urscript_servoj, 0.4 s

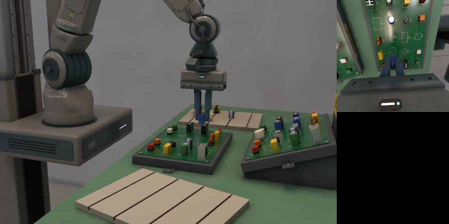R joints 14 18 15 120 -7 42 -85, 473 -7 83, 0 0 -100, -100 0 0, 13. Torso joints 440. Camera 699 -937 327, -32 92 -24, 94 33 1
servoj([0.2468, 0.3169, 0.2639, 2.1018, -0.1167, 0.7386, -1.4810])
rq_move(226)
set_torso([0.440])

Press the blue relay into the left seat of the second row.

servoj([0.2555, 0.3212, 0.2612, 2.1064, -0.1181, 0.7291, -1.4909])
rq_move(255)
